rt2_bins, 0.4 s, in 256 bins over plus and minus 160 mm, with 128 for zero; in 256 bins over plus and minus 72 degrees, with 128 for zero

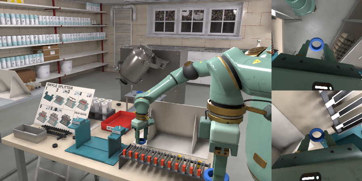R 447 -506 80, 0 0 -100, 79 61 0, 49. L 387 200 372, 0 0 -100, 42 91 0, 48. Base. Camera 603 591 663, -11 -96 -27, -99 11 1

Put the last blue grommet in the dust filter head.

0 128 129 191 128 128 128 155 128 128 128 128 128 128 156 128 128 128
